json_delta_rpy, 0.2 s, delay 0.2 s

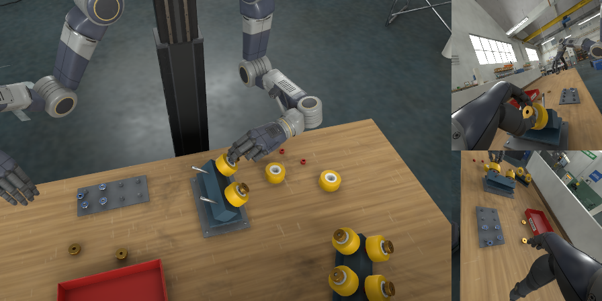R 389 -491 153, 0 0 -100, 71 70 0, 96, tips 15 -12 123, 21 106 124, 4 106 125, -13 107 122, -28 104 102. L 422 60 129, 3 -72 -69, -46 60 -65, 20, tips 17 -29 124, 23 -63 125, 6 -65 124, -10 -43 55, -22 -42 51. Base. Camera 1010 -122 870, -63 16 -76, 25 97 0

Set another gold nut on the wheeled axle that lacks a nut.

{"left": {"position": {"x": 0.3, "y": 0.3, "z": -0.3}, "rotation": {"roll": 1.1, "pitch": -12.2, "yaw": -12.2}, "grip": 0.06}}
